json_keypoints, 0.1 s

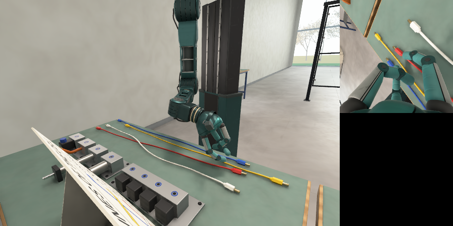R 144 350 69, -30 54 -78, 38 -68 -62, 37, tips 0 29 106, 22 13 152, -22 13 152. Base. Camera 540 733 387, -41 -86 -30, -89 44 -4
{"arm": {"points": [180.1, 285.0, 163.3, 132.7, 369.4, 86.9, 154.6, 330.6, 51.6], "thumb": [0.0, 29.0, 106.4], "index": [22.2, 12.8, 152.4], "middle": [-22.2, 12.8, 152.4]}, "base": [0.0, 0.0, 0.000]}

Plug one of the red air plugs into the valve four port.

{"arm": {"points": [177.4, 289.3, 155.3, 130.1, 373.7, 78.8, 152.0, 334.9, 43.6], "thumb": [0.0, 29.0, 105.9], "index": [22.1, 12.8, 152.1], "middle": [-22.1, 12.8, 152.1]}, "base": [-0.1, 0.0, 0.000]}
